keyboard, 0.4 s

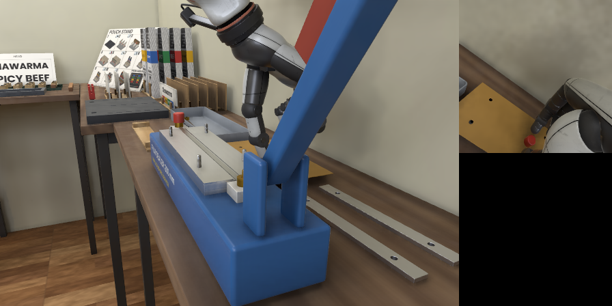R 81 166 536, 0 100 0, 93 0 37, 14, tips 21 41 177, 21 91 178, 9 61 105, -14 57 94, -30 56 84. Base. Camera 205, 0 31 95, 100 0 0

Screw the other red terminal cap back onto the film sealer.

> d1 f3
